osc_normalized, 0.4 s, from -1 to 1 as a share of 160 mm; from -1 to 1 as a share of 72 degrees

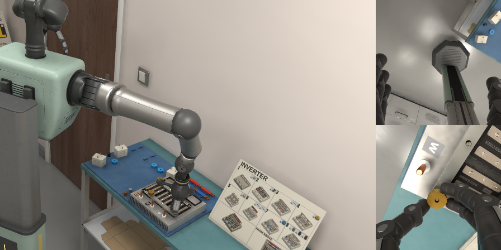R 203 -549 88, -1 0 -100, 99 13 -1, 20, tips 0 -20 145, 23 11 147, 0 17 147, -23 100 132. L 438 209 547, 0 0 -100, 0 -100 0, 126, tips 0 76 145, 23 -74 147, 0 -74 147, -23 -74 147. Base. Camera -1084 -878 1239, 84 22 -49, 33 -93 14

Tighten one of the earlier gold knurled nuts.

[-0.011, -0.002, -0.002, 0.001, 0.001, -0.145, 0.99, 0.000, 0.090, -0.033, 0.000, -0.039, -0.021, 0.000, -0.068, -0.021, 0.000, -0.066, 0.053, 0.000, 0.000, 0.000, 0.000, 0.000, 0.000, -1.00, 0.000, 0.000, 0.000, 0.000, 0.000, 0.000, 0.000, 0.000, 0.000, 0.000, 0.000, 0.000, 0.000, 0.000, 0.000]
